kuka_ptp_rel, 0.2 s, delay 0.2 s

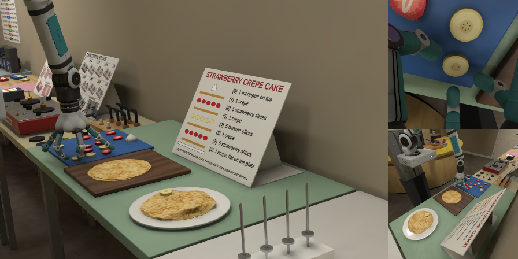R joints -24 48 113 0 19 159, 480 185 24, 0 0 -100, -71 -70 0, 51, tips 0 -34 135, 111 -36 131, 20 27 135, -20 28 135, -113 -37 129. Torso joints 830. Base. Camera -314 -1355 544, 62 74 -26, 75 -65 -6

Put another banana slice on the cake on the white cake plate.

PTP_REL {A1 0.03, A2 1.24, A3 -0.67, A4 -0.01, A5 -0.56, A6 -0.03}
GRIP(44.2)
SET_thumb({thumb_x 0.0, thumb_y 4.6, thumb_z -2.0})
SET_middle({middle_x -3.4, middle_y -3.4, middle_z -2.2})
SET_ring({ring_x 2.6, ring_y -3.8, ring_z -2.1})
